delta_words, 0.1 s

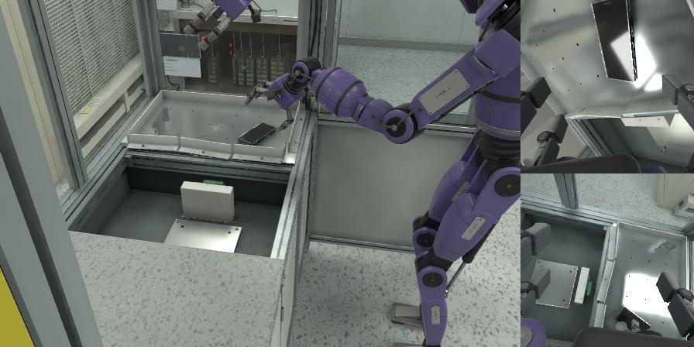R -167 466 1351, -69 71 14, 19 0 98, 128. L 13 790 1468, -50 79 35, 64 61 -46, 124. Camera 1693, 0 57 82, 100 0 0

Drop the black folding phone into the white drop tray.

R right 0 L right 8 up 30 near 22 tipnear 1 tipright 1 open 3
